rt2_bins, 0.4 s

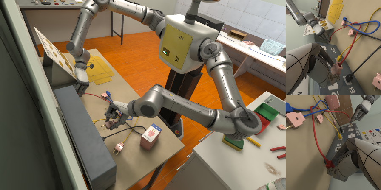R 711 -110 65, 55 11 -83, -6 99 9, 6, tips 16 35 134, 17 66 135, 7 48 68, -11 46 60. L 665 217 142, 58 -1 -82, 1 100 0, 14, tips 15 -31 134, 16 -73 135, 7 -49 68, -11 -47 60. Base. Camera 834 571 686, -50 -54 -67, -81 57 14

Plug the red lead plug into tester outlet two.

0 128 128 128 128 128 128 255 128 128 128 128 128 128 128 128 128 128 128 128 137 131 124 128 128 129 255 128 128 128 128 128 128 128 128 128 128 128 128 128 128 128
